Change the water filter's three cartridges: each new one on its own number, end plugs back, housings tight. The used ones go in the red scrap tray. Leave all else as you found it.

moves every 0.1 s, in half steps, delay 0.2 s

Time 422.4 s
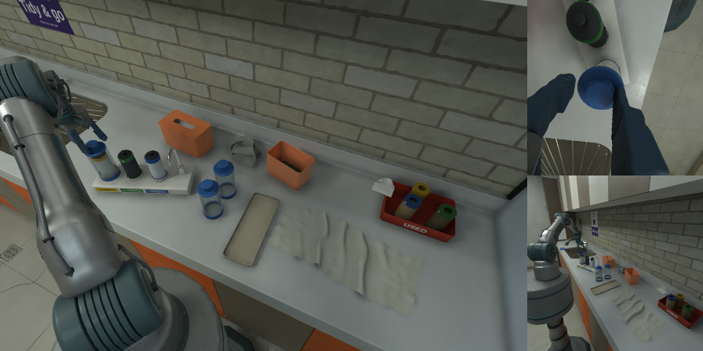C549 R346675431500600500445500416059e393570358

R502496498500500500492
hold
R502496498
hold
R502496498502500500490
R502496498502500500490
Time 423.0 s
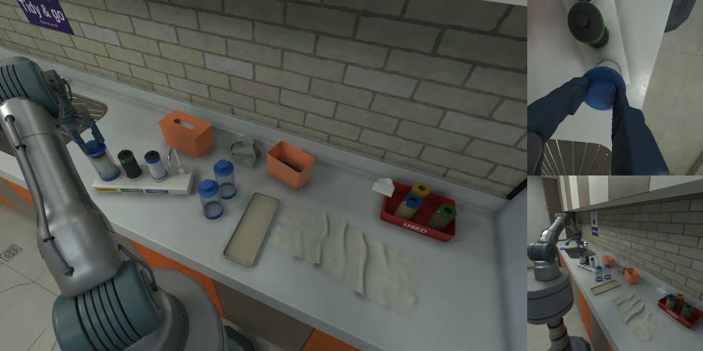C549 R346675432500600499446499416041e394571359

R502496498502500498490
hold
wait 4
R502496498502506498500
R502496498502514498500
R500496500500522498500
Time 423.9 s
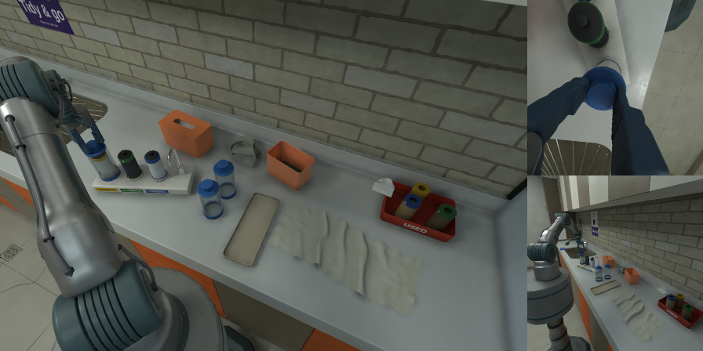C549 R346675432499600499446499416040e394571359

R500496500500526498500
R500498502502534498500
R500498502502540500500
R499498504502542500500
R499496504502542498500
